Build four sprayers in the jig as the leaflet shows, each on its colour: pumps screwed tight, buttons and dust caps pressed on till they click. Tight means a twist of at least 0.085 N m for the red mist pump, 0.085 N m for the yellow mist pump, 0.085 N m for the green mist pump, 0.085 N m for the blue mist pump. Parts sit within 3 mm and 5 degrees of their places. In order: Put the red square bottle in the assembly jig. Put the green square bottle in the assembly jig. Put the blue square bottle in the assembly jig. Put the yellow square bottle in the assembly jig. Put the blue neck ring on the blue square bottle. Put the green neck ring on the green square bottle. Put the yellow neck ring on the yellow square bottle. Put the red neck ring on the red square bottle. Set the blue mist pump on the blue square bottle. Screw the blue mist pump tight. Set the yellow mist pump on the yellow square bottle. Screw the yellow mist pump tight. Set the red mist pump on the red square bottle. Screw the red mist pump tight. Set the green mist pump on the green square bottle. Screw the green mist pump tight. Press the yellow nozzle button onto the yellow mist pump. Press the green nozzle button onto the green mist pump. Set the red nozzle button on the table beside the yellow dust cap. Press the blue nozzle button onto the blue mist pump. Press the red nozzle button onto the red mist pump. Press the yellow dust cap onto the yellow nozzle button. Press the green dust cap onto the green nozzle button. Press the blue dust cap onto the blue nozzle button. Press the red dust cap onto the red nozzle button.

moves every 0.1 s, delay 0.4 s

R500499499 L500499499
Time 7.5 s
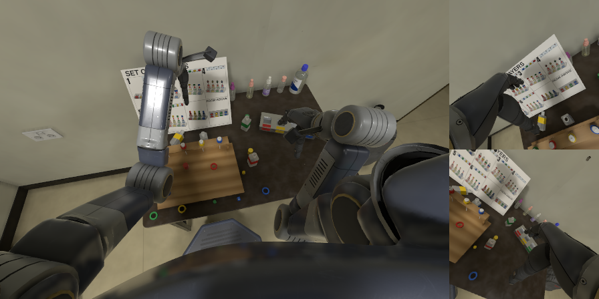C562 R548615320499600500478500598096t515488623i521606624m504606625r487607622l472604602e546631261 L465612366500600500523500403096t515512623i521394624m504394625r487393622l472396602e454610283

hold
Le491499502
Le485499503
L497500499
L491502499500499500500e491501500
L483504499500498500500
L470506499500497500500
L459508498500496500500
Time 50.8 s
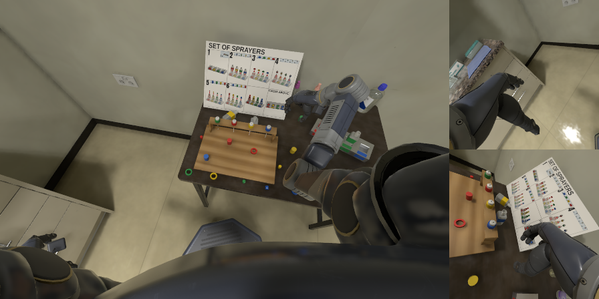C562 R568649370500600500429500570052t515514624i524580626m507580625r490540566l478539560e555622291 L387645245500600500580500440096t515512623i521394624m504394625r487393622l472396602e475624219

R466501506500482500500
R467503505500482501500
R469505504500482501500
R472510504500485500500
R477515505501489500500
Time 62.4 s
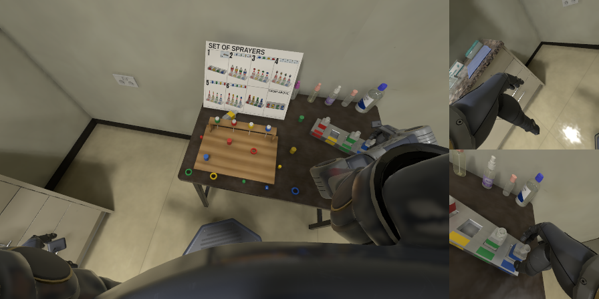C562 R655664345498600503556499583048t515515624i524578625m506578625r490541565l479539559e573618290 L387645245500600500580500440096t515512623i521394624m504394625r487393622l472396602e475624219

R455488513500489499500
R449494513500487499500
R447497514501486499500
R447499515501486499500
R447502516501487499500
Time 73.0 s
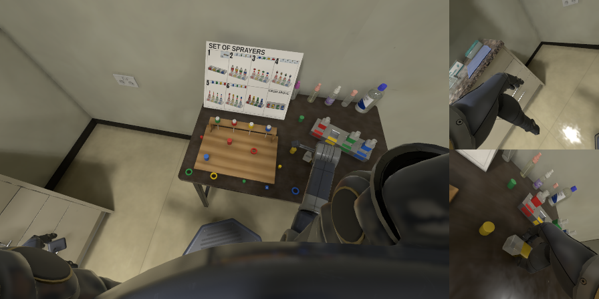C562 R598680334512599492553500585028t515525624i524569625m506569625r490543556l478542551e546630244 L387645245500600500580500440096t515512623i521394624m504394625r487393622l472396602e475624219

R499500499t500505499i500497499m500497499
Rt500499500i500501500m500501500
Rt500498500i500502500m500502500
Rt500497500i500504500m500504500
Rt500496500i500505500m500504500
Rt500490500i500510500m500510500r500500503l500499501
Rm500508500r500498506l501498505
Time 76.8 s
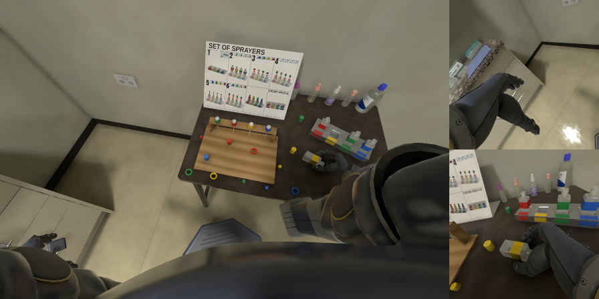C562 R601681332437567539552499586052t515513624i523580626m506580625r490540566l479539559e550630266 L387645245500600500580500440096t515512623i521394624m504394625r487393622l472396602e475624219

hold
R499500499
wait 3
R499499499499501499500
hold
R500498499t500504500i500496500m500496500
Rt500512500i500488500m500488500
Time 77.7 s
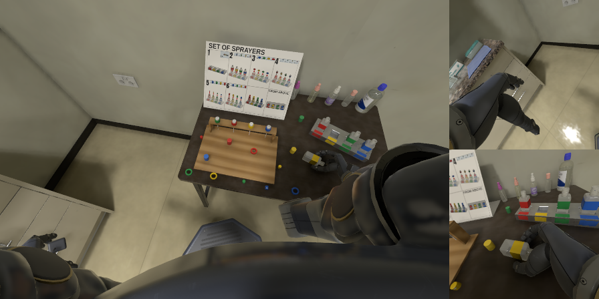C562 R600681332437567538552499586052t515513624i523580626m506580625r490540566l479539559e550630266 L387645245500600500580500440096t515512623i521394624m504394625r487393622l472396602e475624219

Rt500512500i500488500m500488500
R500500500501500499500t500507500i500493500m500496500
Rt500511498i500495499m500495498r500500499l500500499
Rt502526492i499488496m499488495r500500497l500500497
Rt504540483i498480493m499480492l501500497
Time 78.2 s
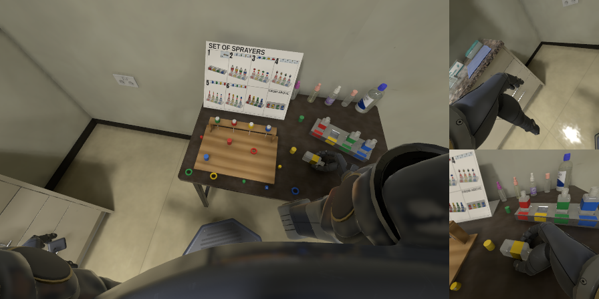C562 R600681332438568538552500585034t515522625i523571626m506571626r490540566l479539559e549631265 L387645245500600500580500440096t515512623i521394624m504394625r487393622l472396602e475624219

Rt505540482i497479493m499480492r500500497
Rt505541481i497477492m499478491r500500497l501501498
Rt505539482m499479491l501501498
Rt504536484i498479493m499480492r500500497l500500498
R502497497t503529489i499484496m500485495r500500497l500500498
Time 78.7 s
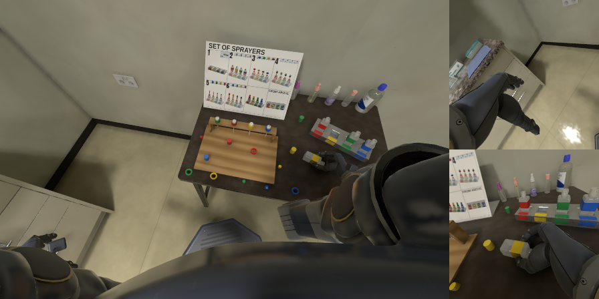C562 R600681332438569539552499585028t515526624i524569625m506569625r490540563l479539557e549631265 L387645245500600500580500440096t515512623i521394624m504394625r487393622l472396602e475624219

R505492495t502525492i499486497m500487496l500500498
R510486494498500498500t501521493i499488497m500489496r500501497l500501498
R514481493496500495500t501518495i499489497m500490497l500501498
R515479496494500491500t501514497i499491498m500492498
R514481500491500487500t501516496i499490498m500491497r499501499l500501499
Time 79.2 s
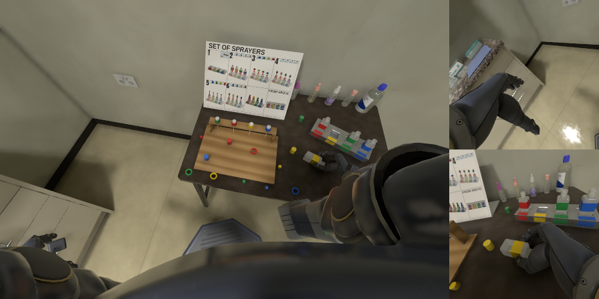C562 R601680331438569539552499585028t515526624i523569625m506569625r490540559l479540553e550631265 L387645245500600500580500440096t515512623i521394624m504394625r487393622l472396602e475624219

R512483505490500485500t502521494i499489497m499490496
R510484508490500485500t502523493i499489497m499489496r500502499
R509486510490500485500t502524493i499488497
R509487512490501485500t502526492m500488496r500502499
R508489514490501485500t503527491i498487496
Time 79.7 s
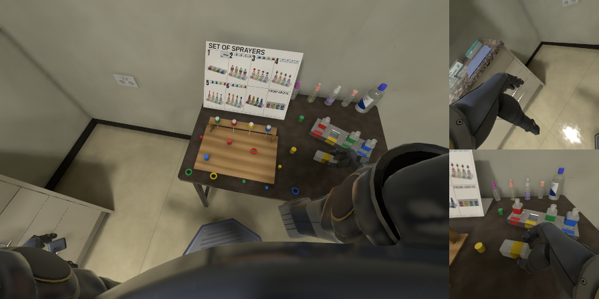C562 R610670330453584529552500585029t515524624i523568625m506568625r490541556l478541551e550631266 L387645245500600500580500440096t515512623i521394624m504394625r487393622l472396602e475624219

R506490515490500485500
R506491516490500484500t502526492
R506491517490501484500t502525492
R505492517490501485500
R505493517490501485500
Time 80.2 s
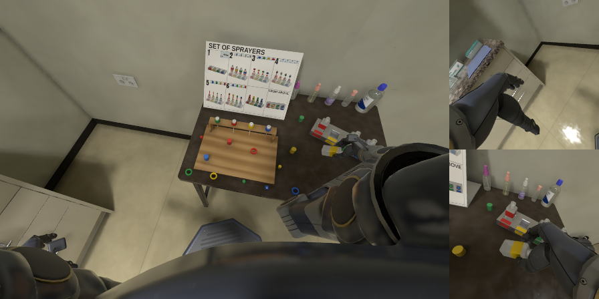C562 R615664337480597511553502585028t515525624i523568625m507568625r490543556l478542551e550630268 L387645245500600500580500440096t515512623i521394624m504394625r487393622l472396602e475624219

R504494517490500485500t502524493i499488497m499489496
R504494518490500484500
R504495518490501484500t502523493i499489497
R505495518490501484500
R505495518490500484500t502522493
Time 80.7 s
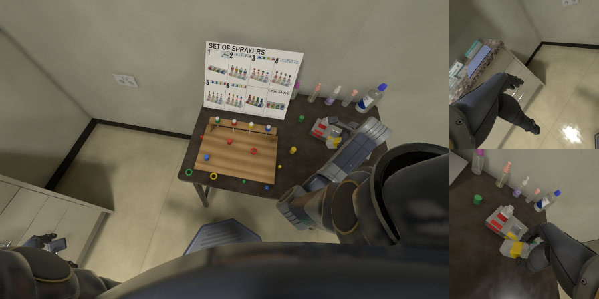C562 R620660346509599492555502584028t515525624i523568625m506568625r490543556l478542551e550629274 L387645245500600500580500440096t515512623i521394624m504394625r487393622l472396602e475624219

R505496518490500484500
R505498518490500485500
R505499518491500485500t502524493i499488497
R505502517493500487500
R505507516494500489500t503525492i499487496m500488496
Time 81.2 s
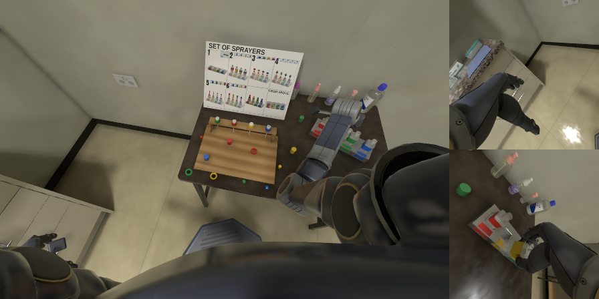C562 R624658356538588473556501583028t515525624i523568625m506568625r490543556l478542551e551626282 L387645245500600500580500440096t515512623i521394624m504394625r487393622l472396602e475624219

R505510511496500493500
R502511504498500497500
R500509500
hold
hold
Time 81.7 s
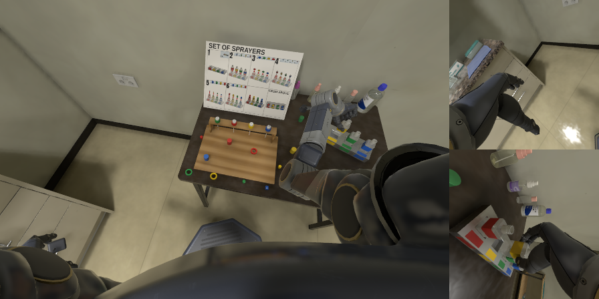C562 R627660364556573461557500582028t515525624i524568625m506568625r490543556l478542551e553622291 L387645244500600500580500440096t515512623i521394624m504394625r487393622l472396602e476624219

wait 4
R500498499
hold
hold
hold
R499500500500500499500
